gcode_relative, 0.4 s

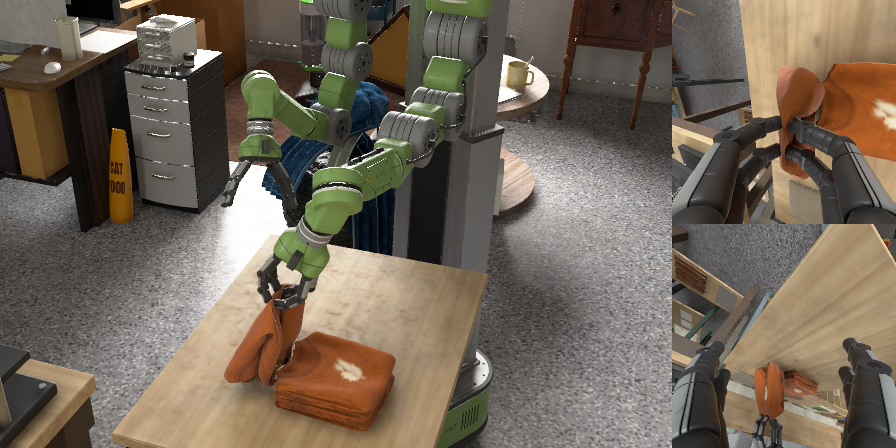R 466 10 160, 32 44 -84, -93 29 -21, 126, tips 18 -74 147, 18 74 147, -18 74 147, -18 -74 147. L 650 371 192, 25 -36 -90, -47 76 -44, 0, tips 18 8 145, 18 -8 145, -18 -8 146, -18 8 145. Base. Camera 1271 1375 1024, -52 -69 -50, -80 59 1

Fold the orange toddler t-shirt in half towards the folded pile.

T2 G91 G1 X-22.1 Y31.0 Z-25.0 A-1.9 B-1.0 C0.0 S0.0
